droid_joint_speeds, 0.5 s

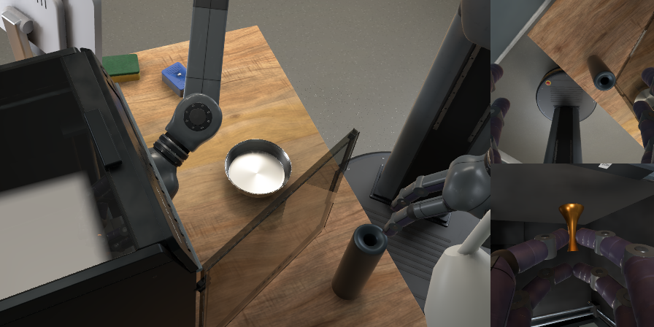R joints 58 83 -94 99 -12 -35 23, 727 -564 970, 84 -31 -45, 35 94 0, 5, tips 22 -11 176, 22 13 177, -22 9 175, -22 -9 175. L joints 87 20 -72 80 -96 106 -32, 593 -39 1159, 0 0 -100, 0 -100 0, 151, tips 22 88 176, 22 -88 176, -22 -88 176, -22 88 176. Torso joints 705. Camera 1107 -204 1907, -55 -17 -82, -39 92 7

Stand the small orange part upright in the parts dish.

[-0.07, 0.15, -0.01, 0.22, -0.12, -0.09, 0.10, 1.00, 0.000, 0.000, 0.000, 0.000, 0.000, 0.000, 0.000, 0.000, 0.000, 0.000, 0.000, 0.000, 0.00, 0.00, 0.00, 0.01, 0.00, 0.00, 0.00, 0.00, 0.000, 0.000, 0.000, 0.000, 0.000, 0.000, 0.000, 0.000, 0.000, 0.000, 0.000, 0.000, 0.000]
